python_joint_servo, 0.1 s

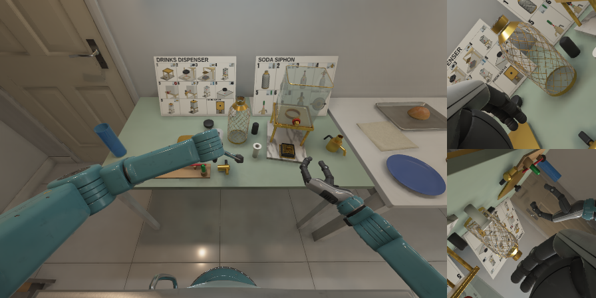R joints -21 41 -3 115 -7 13 -48, 455 -300 921, 98 -18 0, 18 98 2, 24, tips 15 27 124, 21 66 125, 4 66 125. L joints 58 16 -72 97 10 -85 66, 538 28 889, 15 7 -99, -99 7 -15, 64, tips 15 -7 125, 21 -85 126, 4 -86 125. Torso joints 319. Base. Head 0 50. Camera 141 0 1370, 64 0 -77, 0 -100 0
right.servo_j([-0.361, 0.716, -0.046, 2.007, -0.119, 0.223, -0.840])
right.gripper.move(0.024)
right.move_thumb(0.015, 0.027, 0.124)
right.move_index(0.021, 0.066, 0.125)
right.move_middle(0.004, 0.066, 0.125)
left.servo_j([1.019, 0.271, -1.258, 1.691, 0.181, -1.478, 1.145])
left.gripper.move(0.064)
left.move_thumb(0.015, -0.007, 0.125)
left.move_index(0.021, -0.085, 0.126)
left.move_middle(0.004, -0.086, 0.125)
torso.move(0.319)
base.move(0.000, 0.000, 0.000)
head.move(0.000, 0.874)

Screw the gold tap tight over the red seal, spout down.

right.servo_j([-0.362, 0.716, -0.046, 2.008, -0.119, 0.223, -0.840])
left.servo_j([0.986, 0.241, -1.233, 1.569, 0.250, -1.440, 1.202])
left.gripper.move(0.050)
left.move_thumb(0.015, -0.016, 0.125)
left.move_index(0.021, -0.081, 0.126)
left.move_middle(0.004, -0.081, 0.125)
